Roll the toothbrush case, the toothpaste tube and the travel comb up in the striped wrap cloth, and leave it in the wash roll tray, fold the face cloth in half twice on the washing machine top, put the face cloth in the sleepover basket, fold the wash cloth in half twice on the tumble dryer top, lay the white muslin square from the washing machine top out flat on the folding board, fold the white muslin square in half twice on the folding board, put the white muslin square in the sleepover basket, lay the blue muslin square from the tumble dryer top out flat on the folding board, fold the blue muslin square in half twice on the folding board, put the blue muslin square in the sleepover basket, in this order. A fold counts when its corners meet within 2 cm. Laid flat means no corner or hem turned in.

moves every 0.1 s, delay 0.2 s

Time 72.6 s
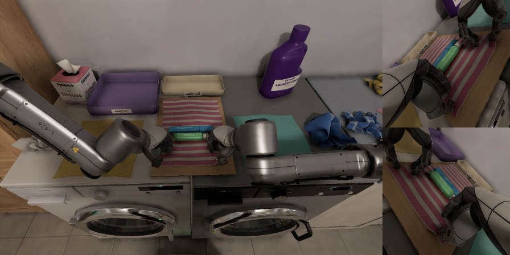C549 R522631335500600500457500590020t517538631i524570634m506578634r489576631e621587299 L476631334500600500456500410022t516464631i524428634m507423634r489425632e393531320 E500549

R500499499t498498502i500499501m500497501r500495500 L500499499500500500500t497517505i501492503m500500502r500498500
Rt498499501i500499500m500496500r500496500
Rt498501500i500498500m500496500r500496500 Lm500496502
Rt499503500i500497500m500496500 Li501495501
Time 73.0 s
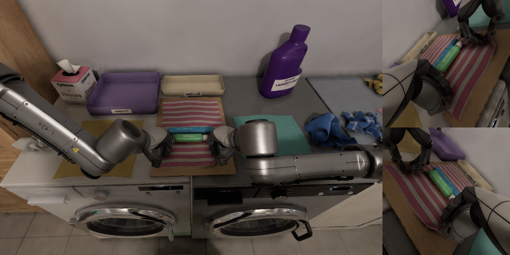C549 R522631335500600499457501590004t518546629i524562633m507571634r489569631e621587299 L476631334500600500456500410010t517458631i524434633m507429634r489429632e393531320 E500549

Rt499503500i500497500m500497500r500497500 Lm500497501
Rt499500500i500499500 Lt499503500i501496500
Rt498497501i500500501r500497500
Rt498495502i500501501m500500501
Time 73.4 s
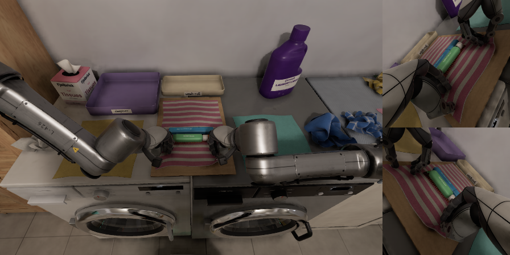C549 R522631335500600499457501590000t518547630i524560633m507566634r489565631e621587299 L477631334500600500456500410027t515471634i525428635m506427635r489426632e393530320 E500549

Rt498494502i501502501 Lt500502501i500498501
Rt498494502r500499500 Li499500500
Ri501502501r500499500 Li499501500
Rt499496501i500502501m500501501 Lm500498501
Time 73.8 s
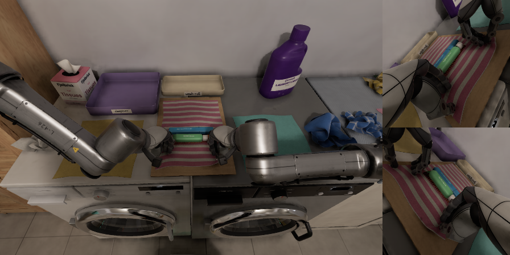C549 R522631335500600499457501590005t517543632i524561634m507565634r489562631e621587299 L477631334500600500456500410031t515473634i525425635m506427635r489426632e393530320 E500549

Rt499497501 Li500501500
Lt500502500
Rt499498501i500502501
hold
Rr500499500 Lt500498500i500502500m500501500r500502500
L499502499501500499500t500495499r500505500
Lt501489498i500505499m500503499r500506500
L499502499501500500500t501486497i500506499m500504499
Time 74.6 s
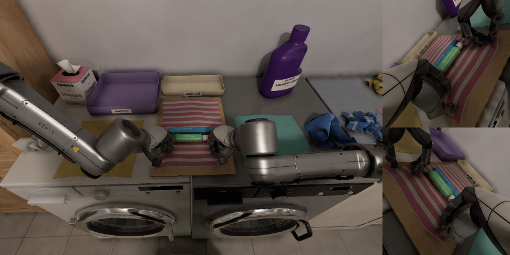C549 R522631335500600499457501590011t516537634i524562635m507566635r489561631e621587299 L477631334500600500456500410030t515472634i525427635m506426636r489426632e393530320 E500549

Lt501483495i499508498m500506498
Lt501484494i499509497m500506498r500502500
L500501499t500491497i499507498m500505499r500503500
L500501499t497515505i501495502m500498502r500498500
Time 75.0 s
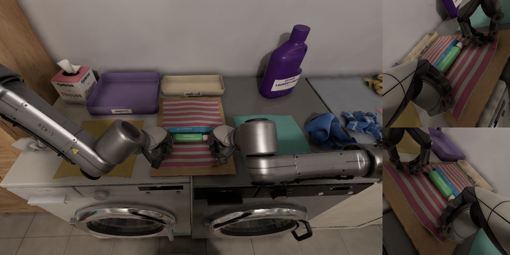C549 R522631335500600499457501590011t516537634i524563635m507566635r489560631e621587299 L476631334501600501456501410011t517458631i524433634m506431634r489432632e392531320 E500549

R500501499 Lt497515506i501495503m500498502r500499500
L500502499t498510503i501494502r500502500
Lt500493499i500502500m500502500r500505500
Lt501482494i499508497m500506498
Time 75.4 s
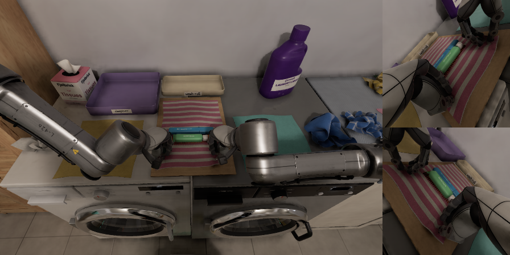C549 R522631335500600499457501590011t516537634i524563635m507566635r489560631e621587299 L476631334501600501456501410010t517460632i524436634m506433634r489432632e392532320 E500549

L500502499t502475489i499512495m500508497
Lt501480491i499511496m500507498r500502500
Lt500485493
R500499499 L500499499t497512505i500495502m500496503r500501500
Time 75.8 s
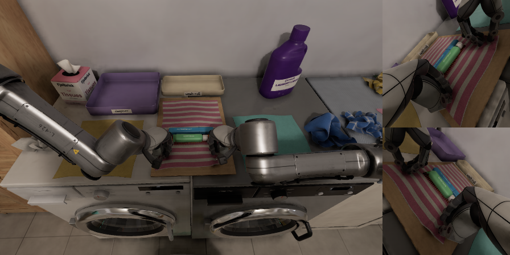C549 R522631335500600499457501590011t516537634i524563635m507566635r489560631e621587299 L477632334501600501456501410000t519449630i524439633m506439633r489437632e392532320 E500549

Li500498502m500497503
Li500499502
hold
Rm500499500 Lt500492497i500502499m500501499r500503500
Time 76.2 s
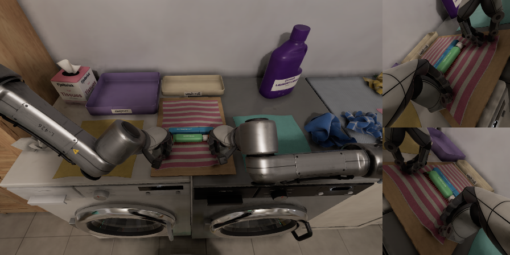C549 R522631335500600499457501590012t516536634i524564635m507566635r489560631e621587299 L477631334501600501456501410000t518455632i524438634m506439634r489438632e392532320 E500549

Rt500502500i500499500 Lt502480493i499507497m500505498
R500500499t501512497i500494498m500496499 Lt501484494i499506497m500504498
R500501499t502522492i499488496m500493498r500499500 Lt500493498i499503499m500502500
R500499499t503528488i498485494m499491497 L500499499t498511503i501498502m500496502r500497500
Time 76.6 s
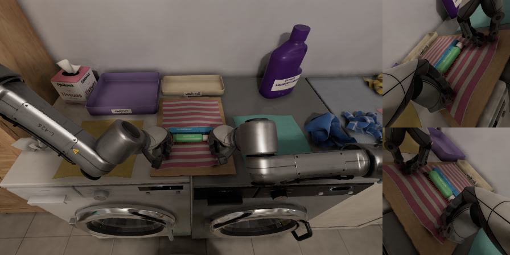C549 R522631334500600499457501590012t516537634i524563635m507565635r489560631e621587299 L477631334501600501456501410000t519451631i524440634m506441634r489440632e392532320 E500549

Rt502520490i498488495r500498500
Rt501518491m500496498r500498500 Li501498502
Rt501517492i497486495m500497499r500498500
Rt501517492i497485494r500498500 Li501497501
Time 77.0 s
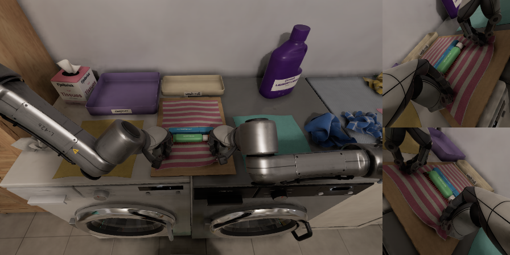C549 R522631334500600499457501590000t519550630i525559634m506557633r489559631e621587299 L477631334501600501456501410001t517457633i525440635m507439635r489439632e392531320 E500549

Rt501518492m500497499
Rt501518491i498483493m500497499r500498500
Rt501519491m500497499 Li500496501
Rt501519490
Rt501519490r500499500 Lt500501501
Rt501519490i498482492m500498499 L500499499t499504501i500493501m500497500r500497499
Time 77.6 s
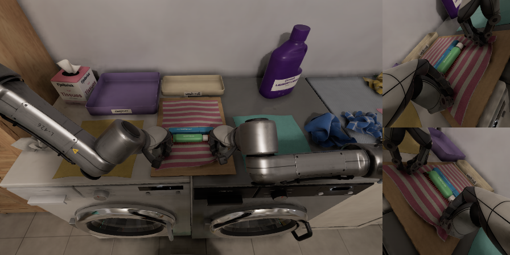C549 R522631335500600499457501590000t519551631i524560635m506554632r489555631e621587299 L477631334501600501456501410006t517460634i525439636m507438635r489438632e392531320 E500549

Rt501519490 L500494499t499507500i500489500m500494500r500493499
Rt501519490 L500491499t499503500i500494500m500498500r500498500
Rt501519490 L501493498500501500500t499503499m500497500r500497500
Rt501519490 L502496497500502500500t500502500i500502500
Rt501519490 L502498497500502500500t499505500i500498499m500494500r500494500
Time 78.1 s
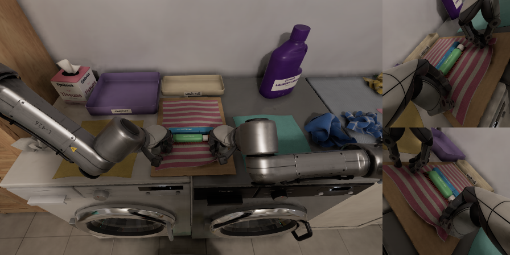C549 R522631334500600499457501590000t519551631i525559635m506554632r489555631e621587299 L477629334501600501456501410017t516465634i525430636m507434635r489434631e392530319 E500549

Rt501519490 L501499497500502500500t500502500i500500499m500498500r500497500
Rt501519490 L502500497500502500500t499504500i500496500m500495500r500495500
Rt501519490 L502500497500503500500t500502500i500498500m500498500r500498500
Rt501519490 L502500497t499505500i500495500m500495500r500495500
